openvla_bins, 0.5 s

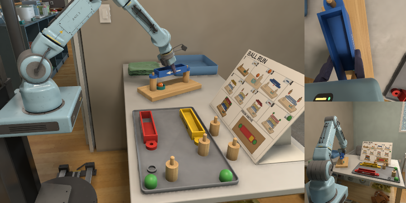R 111 -161 1176, 36 70 61, 54 37 -75, 49. Base. Camera 496, 0 -90 -44

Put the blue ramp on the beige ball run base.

128 128 128 128 128 128 228 128 128 128
